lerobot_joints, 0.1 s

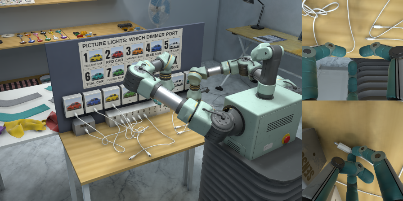R joints 95 19 -108 79 -114 90 72, 584 -112 17, 7 -6 -100, -77 63 -9, 14, tips 0 28 101, 7 3 146, -9 3 146. L joints 116 35 -107 104 -101 102 -27, 478 169 179, 0 1 -100, 50 -87 -1, 28, tips 0 22 133, 19 -11 132, -19 -11 132. Torso joints 280. Base. Camera -650 927 924, 76 -46 -47, -51 -86 0
{"right_j1.pos": 94.6, "right_j2.pos": 19.2, "right_j3.pos": -108.0, "right_j4.pos": 78.6, "right_j5.pos": -114.4, "right_j6.pos": 90.0, "right_j7.pos": 71.6, "right_grip.pos": 10, "right_thumb_x.pos": 0.0, "right_thumb_y.pos": 27.7, "right_thumb_z.pos": 100.6, "right_index_x.pos": 6.9, "right_index_y.pos": 2.9, "right_index_z.pos": 146.2, "right_middle_x.pos": -8.7, "right_middle_y.pos": 2.9, "right_middle_z.pos": 145.6, "left_j1.pos": 116.2, "left_j2.pos": 35.4, "left_j3.pos": -107.0, "left_j4.pos": 103.8, "left_j5.pos": -101.5, "left_j6.pos": 101.6, "left_j7.pos": -27.2, "left_grip.pos": 19, "left_thumb_x.pos": 0.0, "left_thumb_y.pos": 22.1, "left_thumb_z.pos": 132.6, "left_index_x.pos": 18.6, "left_index_y.pos": -11.0, "left_index_z.pos": 132.4, "left_middle_x.pos": -18.8, "left_middle_y.pos": -11.0, "left_middle_z.pos": 132.3, "t1.pos": 280.4, "forward.pos": 0.0, "left.pos": 0.0, "turn_left.pos": 0.0}

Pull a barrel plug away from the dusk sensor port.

{"right_j1.pos": 94.8, "right_j2.pos": 19.0, "right_j3.pos": -108.1, "right_j4.pos": 81.1, "right_j5.pos": -114.6, "right_j6.pos": 89.5, "right_j7.pos": 70.0, "right_grip.pos": 0, "right_thumb_x.pos": 0.0, "right_thumb_y.pos": 27.7, "right_thumb_z.pos": 100.7, "right_index_x.pos": -3.0, "right_index_y.pos": 2.0, "right_index_z.pos": 141.7, "right_middle_x.pos": 2.0, "right_middle_y.pos": 1.5, "right_middle_z.pos": 141.0, "left_j1.pos": 116.2, "left_j2.pos": 35.4, "left_j3.pos": -107.0, "left_j4.pos": 103.8, "left_j5.pos": -101.5, "left_j6.pos": 101.6, "left_j7.pos": -27.2, "left_grip.pos": 20, "left_thumb_x.pos": 0.0, "left_thumb_y.pos": 22.1, "left_thumb_z.pos": 132.6, "left_index_x.pos": 18.8, "left_index_y.pos": -11.0, "left_index_z.pos": 132.3, "left_middle_x.pos": -19.0, "left_middle_y.pos": -11.0, "left_middle_z.pos": 132.2, "t1.pos": 280.4, "forward.pos": 0.0, "left.pos": 0.0, "turn_left.pos": 0.0}
